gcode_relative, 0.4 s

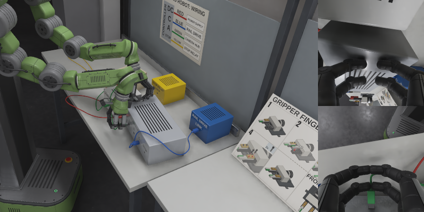R 511 -211 848, -21 -14 -97, -45 89 -3, 0, tips 18 -6 129, 18 4 129, -18 7 131, -18 -8 131. L 632 -86 916, 36 -39 -85, 75 67 1, 16, tips 18 17 127, 18 -15 126, -18 -16 130, -18 16 130. Base. Camera 710 -1270 1726, 0 82 -57, 100 5 7

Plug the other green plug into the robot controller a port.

T1 G91 G1 X4.4 Y1.5 Z-4.4 A0.0 B0.0 C0.0 S0.2
T2 G91 G1 X0.0 Y0.0 Z0.0 A0.0 B0.0 C0.0 S17.4
